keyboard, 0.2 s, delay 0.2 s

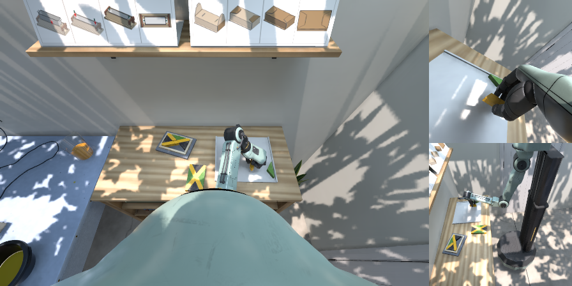R 207 809 422, 0 100 0, 97 0 -22, 17, tips 20 34 149, 31 71 150, 9 71 150, -13 50 72. Base. Head 0 56. Camera 891, 0 83 56, 100 0 0

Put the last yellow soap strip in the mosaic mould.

> a35 r1 w11 q5 x15
